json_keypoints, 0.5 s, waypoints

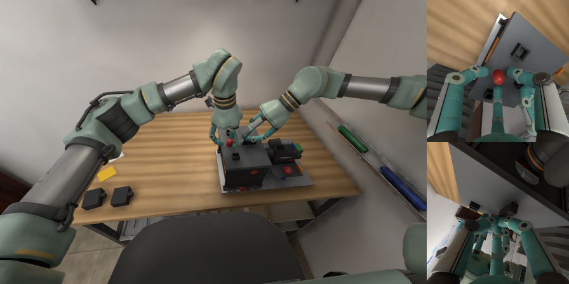R 477 -163 971, 0 64 -77, -100 0 0, 0, tips 0 -4 146, 1 6 144, -7 2 146. L 470 -100 961, 0 -14 -99, 87 -49 7, 39, tips 0 27 146, 24 -14 146, -24 -14 146. Base. Head -6 46. Camera 105 -10 1340, 69 -7 -72, -10 -100 0
{"right": {"points": [477.3, -239.9, 1063.5, 487.3, -163.4, 971.1, 467.3, -163.4, 971.0], "thumb": [0.0, -3.6, 145.9], "index": [1.0, 5.8, 144.1], "middle": [-7.4, 2.0, 145.8]}, "left": {"points": [470.8, -83.6, 1079.5, 496.0, -114.8, 962.6, 444.6, -85.8, 958.7], "thumb": [0.0, 27.4, 146.3], "index": [24.2, -13.8, 146.3], "middle": [-23.6, -14.0, 146.3]}, "base": [0.0, 0.0, 0.000], "head": [-0.100, 0.798]}

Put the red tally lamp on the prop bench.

{"right": {"points": [476.7, -239.3, 1056.1, 513.8, -162.5, 963.7, 438.6, -162.9, 963.7], "thumb": [0.0, 31.0, 116.0], "index": [-33.0, -19.0, 101.9], "middle": [32.7, -18.7, 101.6]}, "left": {"points": [471.3, -84.1, 1076.4, 492.7, -113.2, 959.2, 448.7, -88.3, 955.9], "thumb": [0.0, 23.4, 146.3], "index": [20.2, -11.9, 146.3], "middle": [-19.5, -12.0, 146.3]}, "base": [0.0, 0.2, 0.000]}
